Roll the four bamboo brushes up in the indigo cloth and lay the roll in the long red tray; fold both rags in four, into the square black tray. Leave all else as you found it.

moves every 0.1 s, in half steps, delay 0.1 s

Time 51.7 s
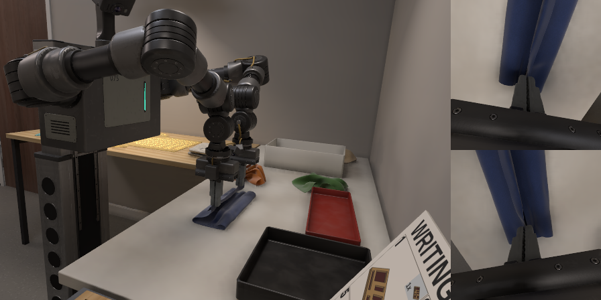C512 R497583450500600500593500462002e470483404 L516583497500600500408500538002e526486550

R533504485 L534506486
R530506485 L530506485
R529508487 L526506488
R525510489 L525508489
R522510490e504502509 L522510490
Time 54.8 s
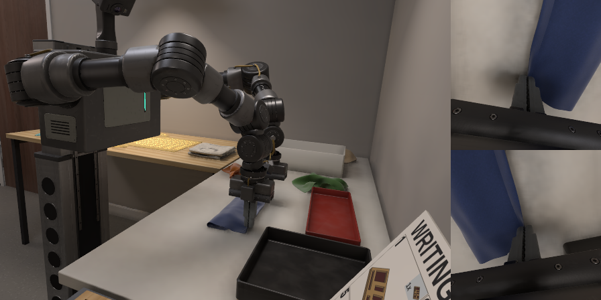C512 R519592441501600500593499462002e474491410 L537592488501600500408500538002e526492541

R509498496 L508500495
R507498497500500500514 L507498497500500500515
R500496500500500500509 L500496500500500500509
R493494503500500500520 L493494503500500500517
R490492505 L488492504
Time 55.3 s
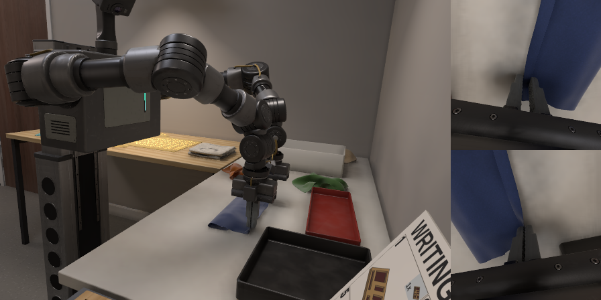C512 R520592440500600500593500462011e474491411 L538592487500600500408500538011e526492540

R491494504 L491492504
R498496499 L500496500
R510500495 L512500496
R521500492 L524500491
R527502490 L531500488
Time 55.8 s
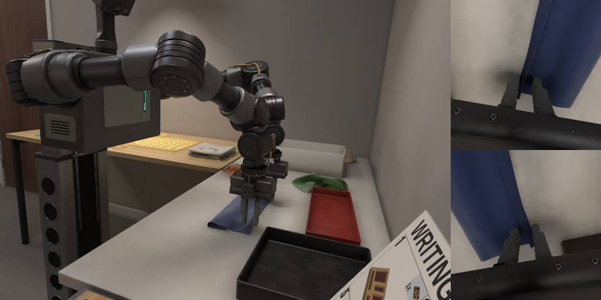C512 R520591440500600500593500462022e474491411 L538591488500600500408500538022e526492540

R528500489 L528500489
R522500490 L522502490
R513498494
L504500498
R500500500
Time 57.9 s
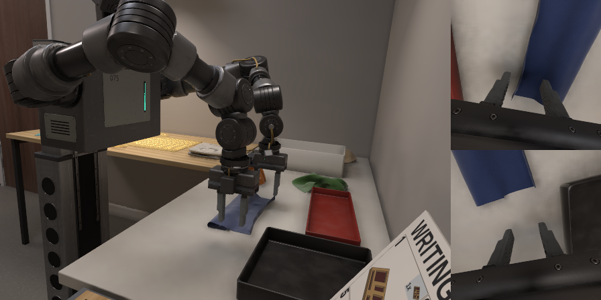C512 R502580419501600500593499462047e460479386 L530582479501600500408501538056e524487534

R439492484500500500503 L432500473500500500505
R450494486e473484472 L434500474
R461496488 L435500477499500502505
R476498493 L443500482
L459502487
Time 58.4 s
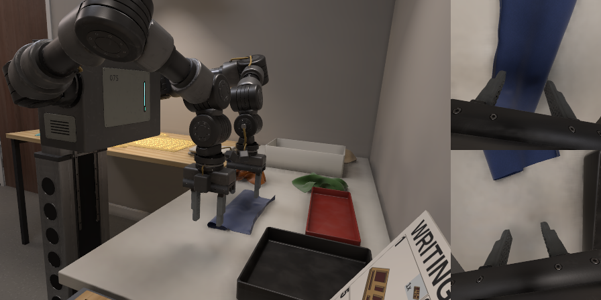C512 R490579416501600500593499462050e453476379 L513582473501600500408501538066e522487528

R499500502 L476502493
L490502497
hold
hold
L499506502500500500503
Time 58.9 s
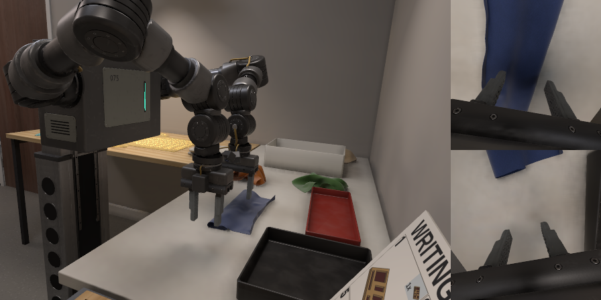C512 R490579416501600500593499462050e453476379 L510583471501600500408501538066e521488526

L500514500500500500506
L502520501
L502522501
L500522500
L498522499
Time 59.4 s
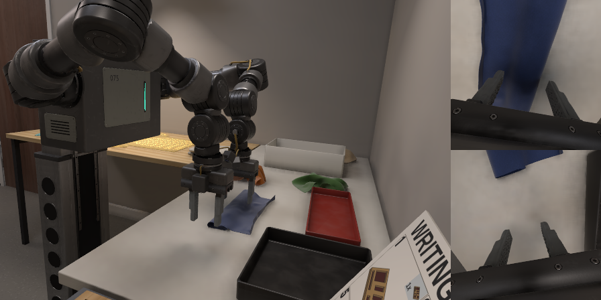C512 R490579416501600500593499462050e453476379 L511588472501600500408501538072e521491526

L499522502
L499522502
L499518502
L500514500
hold
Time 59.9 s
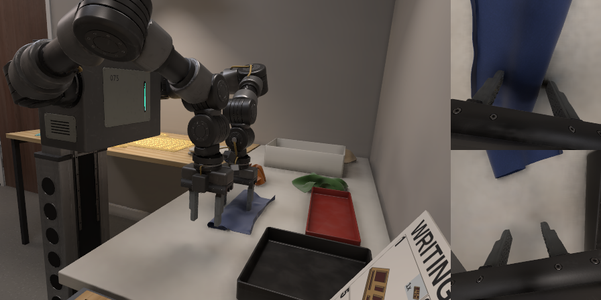C512 R490579416501600500593499462050e453476379 L510593472501600500408501538072e522495525

hold
hold
L499500502500500500495
hold
hold
hold
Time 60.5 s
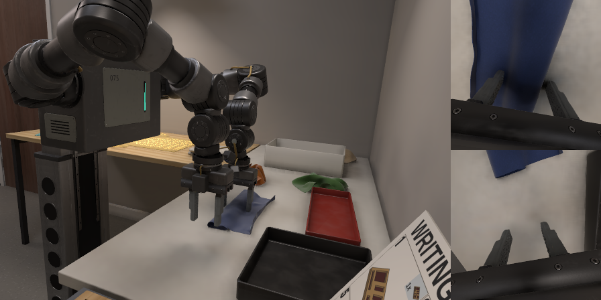C512 R490579416501600500593499462050e453476379 L510593472501600500408501538067e522495525

hold
hold
L500498500500500500495
hold
L500500500500500500497
hold
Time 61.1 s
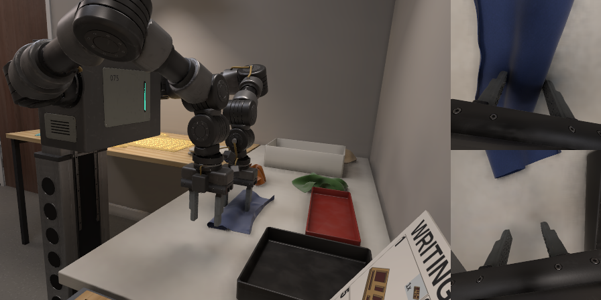C512 R490579416501600500593499462050e453476379 L510593472501600500408501538059e522495525

L500500500500500500495
hold
L498500499500500500497
hold
L500500500500500500496
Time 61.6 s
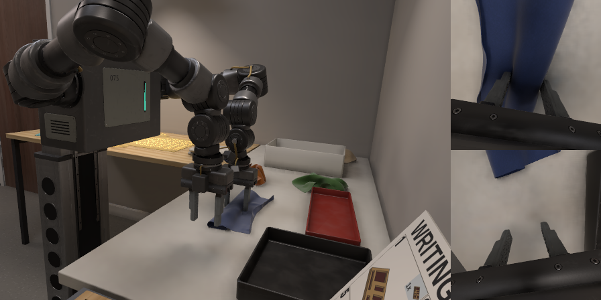C512 R490579416501600500593499462050e453476379 L510593472501600500408501538051e522495525

hold
L500500500500500500497
hold
L500500500500500500496
hold
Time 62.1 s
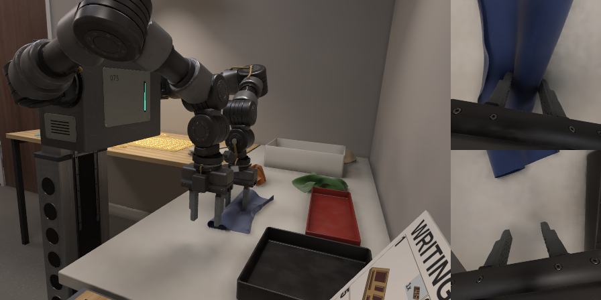C512 R490579416501600500593499462050e453476379 L510593472501600500408501538041e522495525

hold
hold
L499500502500500500495
hold
L500500500500500500497
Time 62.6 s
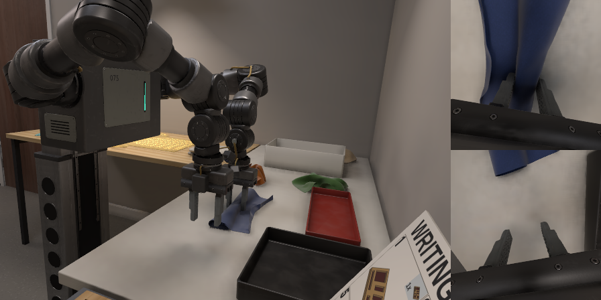C512 R490579416501600500593499462050e453476379 L510593472501600500408500538037e522495525

hold
hold
hold
L500500500500500500495
hold
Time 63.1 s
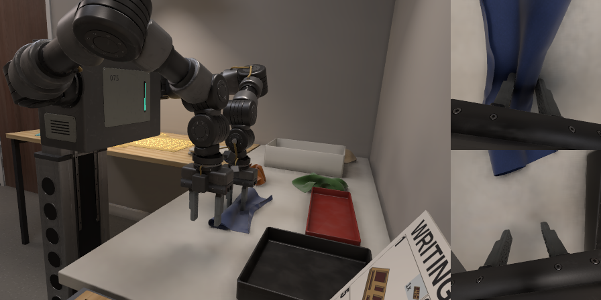C512 R490579416501600500593499462050e453476379 L510593472500600500408500538031e522495525

hold
L500502500500500500497
hold
hold
hold
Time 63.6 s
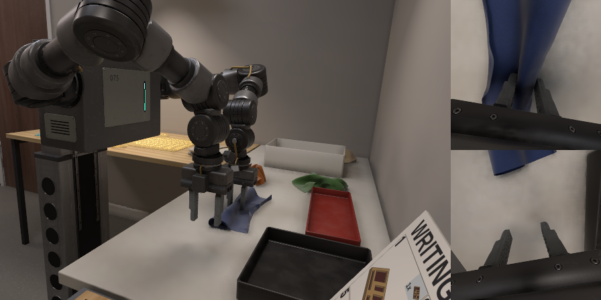C512 R490579416501600500593499462050e453476379 L510593472500600500408500538030e522495525

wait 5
L499502502501500498495
L501502503499500497500
hold
L502502501499498497500
L502502501498498496495
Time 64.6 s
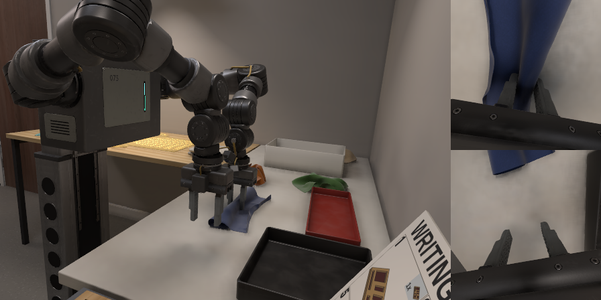C512 R490579416501600500593499462050e453476379 L510593472502600500407502538028e522495525

L502502501498498496500
L503498499
L504492500500500496500
L509482501499500495500e500478504
L512472503498498496500e499472506
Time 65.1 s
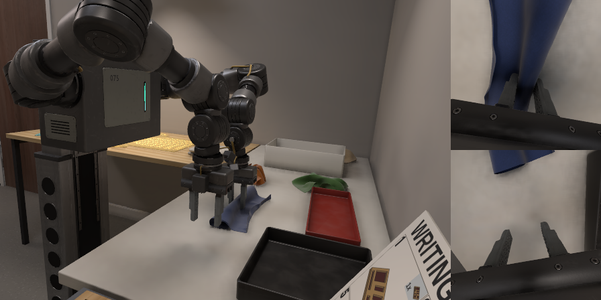C512 R490579416501600500593499462050e453476379 L512591472506600498407506537027e522493526

L515466507498498496500
L516462508498498496500
L520464505498500496500
L524468503499500495500
L529472501
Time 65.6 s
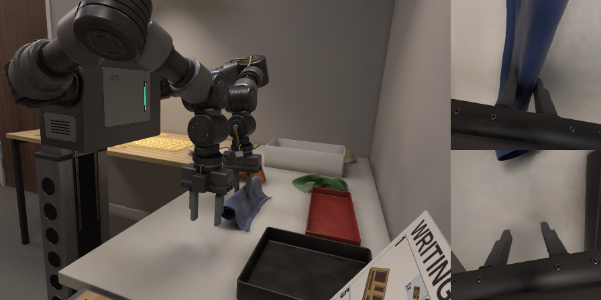C512 R490579416501600500593499462050e453476379 L517582473509600496407510536027e522486530

L536474498499498497500
L544476496499498497500
L549478492498498496500
L552478492
L549480492499500497500
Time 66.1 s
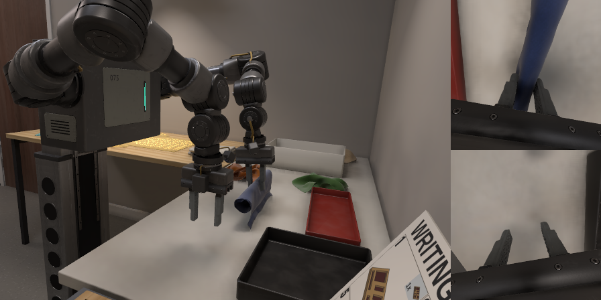C512 R490579416501600500593499462050e453476379 L528576472512599495407513535027e522483531

L542484493499500497500
L532488494
L518492497499500497500
hold
hold
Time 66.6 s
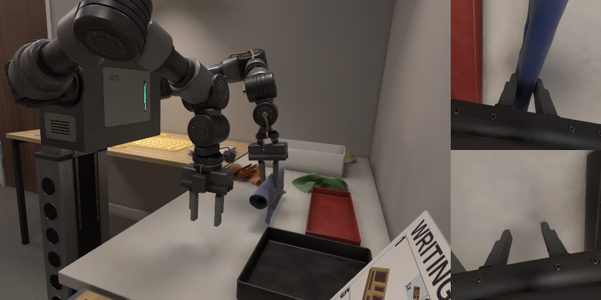C512 R490579416501600500593499462050e453476379 L535573471514599495407514535027e521482531

hold
hold
hold
hold
hold
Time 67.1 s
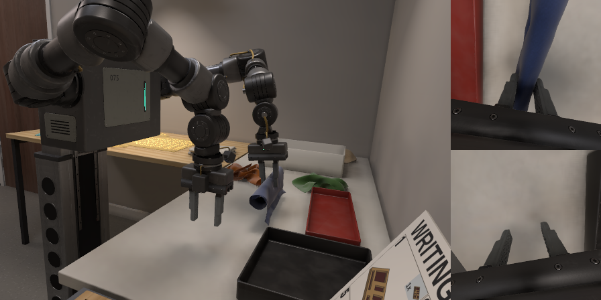C512 R490579416501600500593499462050e453476379 L535573471514599495407514535027e521482531

hold
hold
hold
hold
hold
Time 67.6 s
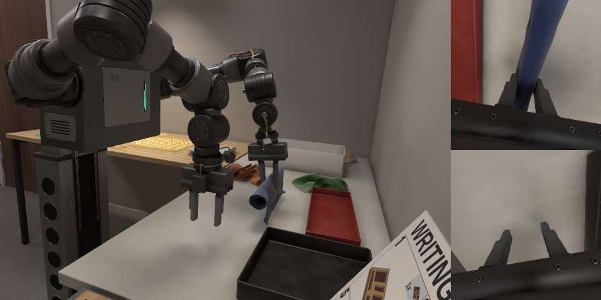C512 R490579416501600500593499462050e453476379 L535573471514599495407514535027e521482531

hold
hold
hold
hold
hold
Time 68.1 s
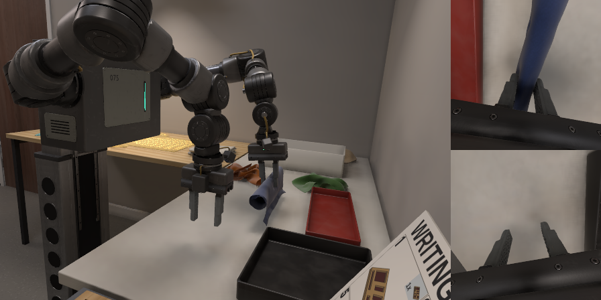C512 R490579416501600500593499462050e453476379 L535573471514599495407514535027e521482531

hold
hold
hold
hold
hold
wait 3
